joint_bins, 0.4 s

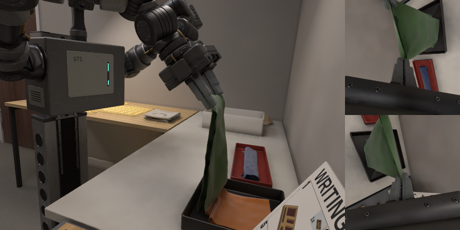R joints 119 21 -109 87 -54 1 55, 697 -107 1080, 57 26 -78, 77 17 62, 3. L joints 121 4 -105 85 -69 -6 65, 661 12 1092, 64 -9 -76, -72 27 -64, 2. Torso joints 656. Base. Camera 916 -581 1161, -54 81 -22, 82 57 5

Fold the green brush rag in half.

122 121 126 109 136 127 117 0 125 127 120 113 138 129 115 0 128 128 128 128
